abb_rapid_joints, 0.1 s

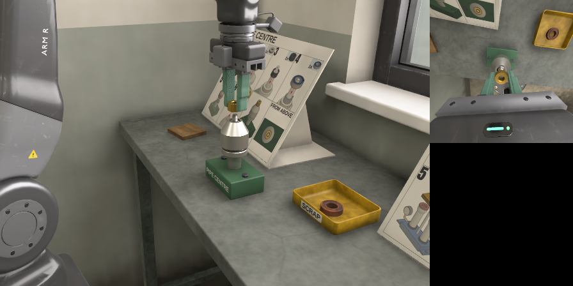R joints -18 23 83 0 74 -164, 516 80 183, 0 0 -100, 3 -100 0, 28. Torso joints 380. Base. Camera 28 -523 425, 54 74 -39, 81 -59 0
MoveAbsJ [-18.0,23.5,82.6,0.1,74.0,-163.8], vmax, fine, tool0;
g_MoveTo 27.7;
Set_torso [380.0];
Set_base [0.0,0.0,0.0];

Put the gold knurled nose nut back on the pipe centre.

MoveAbsJ [-18.1,23.7,82.7,0.1,73.7,-166.8], vmax, fine, tool0;
g_MoveTo 0.0;
Set_base [0.0,-0.2,0.0];
